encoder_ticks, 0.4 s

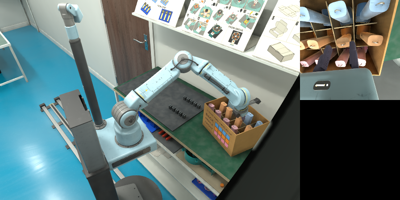R joints -4 58 -60 89 57 72 81, 633 -269 189, 37 4 -93, 2 -100 -3, 47. Torso joints 588. Base. Camera -178 -881 1085, 32 71 -63, 89 -46 -7
1997,2707,1364,3055,2699,2870,2974,47,588,0,0,2048

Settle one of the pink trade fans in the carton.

1814,2609,1308,3254,2724,2677,3080,47,589,0,0,2048
